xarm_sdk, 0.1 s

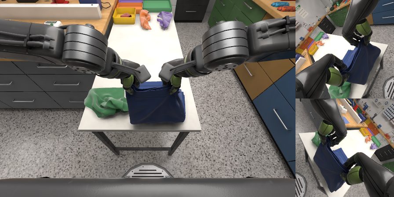R 362 -76 299, -7 -3 -100, 88 46 -8, 3, tips 16 39 123, 20 58 125, 4 57 124, -12 53 122, -28 55 109. L 363 52 297, -6 3 -100, -89 45 7, 1, tips 16 -40 123, 22 -57 125, 4 -56 125, -12 -51 122, -27 -54 109. Base. Head 0 55. Camera 95 0 629, 57 0 -82, 0 -100 0
right.set_servo_cartesian([361.7, -75.6, 299.3, -175.5, -0.2, 117.6])
right.set_gripper_position(28)
right.move_thumb(16.1, 39.4, 123.3)
right.move_index(20.4, 57.6, 125.1)
right.move_middle(4.2, 57.5, 124.4)
right.move_ring(-12.5, 53.3, 121.9)
right.move_little(-27.8, 54.7, 109.1)
left.set_servo_cartesian([362.5, 52.1, 296.5, 176.1, 0.1, -116.7])
left.set_gripper_position(11)
left.move_thumb(16.1, -40.2, 122.9)
left.move_index(21.7, -57.1, 125.4)
left.move_middle(4.5, -55.9, 125.2)
left.move_ring(-12.3, -51.4, 121.8)
left.move_little(-27.5, -53.6, 109.1)
base.move(0.0, 0.0, 0.0)
head.move(0.0, 55.0)

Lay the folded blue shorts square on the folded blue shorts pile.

right.set_servo_cartesian([368.7, -75.4, 297.9, -175.5, -0.2, 117.6])
right.set_gripper_position(0)
right.move_thumb(16.2, 49.3, 119.9)
right.move_index(20.1, 49.8, 122.2)
right.move_middle(4.4, 55.9, 123.4)
right.move_ring(-12.2, 52.3, 121.2)
left.set_servo_cartesian([370.0, 52.9, 296.1, 176.1, 0.1, -116.9])
left.set_gripper_position(0)
left.move_thumb(16.0, -50.3, 119.1)
left.move_index(20.9, -49.5, 122.5)
left.move_middle(4.6, -53.1, 123.9)
left.move_ring(-12.3, -51.9, 121.8)
left.move_little(-27.4, -53.6, 109.1)
base.move(0.0, -0.1, 0.0)
